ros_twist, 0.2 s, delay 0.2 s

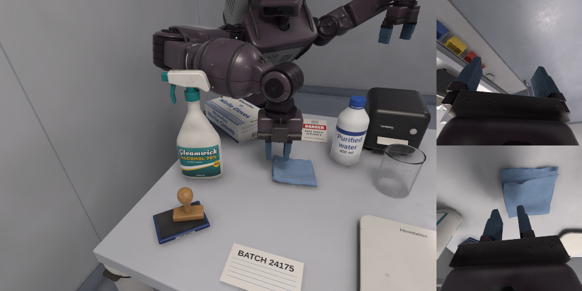R 834 -342 62, 0 0 -100, 50 87 0, 30. L 553 316 193, 0 0 -100, 0 100 0, 94. Camera 1266 -631 422, -80 26 -55, 35 93 -7

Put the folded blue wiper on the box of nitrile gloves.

right_twist: {linear: {x: -0.002, y: 0.011, z: -0.057}, angular: {x: 0.00, y: -0.01, z: -0.08}}
right_gripper: {position: 0.030}
left_twist: {linear: {x: -0.001, y: 0.002, z: 0.000}, angular: {x: 0.00, y: 0.00, z: 0.00}}
left_gripper: {position: 0.094}
